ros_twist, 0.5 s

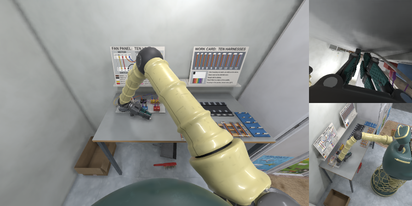R 684 -157 30, -57 -74 -37, 79 -61 0, 11. Base. Head -18 40. Camera 130 -26 639, 73 -24 -64, -31 -95 0

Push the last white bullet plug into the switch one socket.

twist: {linear: {x: -0.001, y: -0.002, z: 0.000}, angular: {x: 0.00, y: 0.01, z: 0.00}}
gripper: {position: 0.004}
cmd_vel: {linear: {x: 0.000, y: 0.000}, angular: {z: 0.000}}
head: {pan: 0.00, tilt: 0.00}
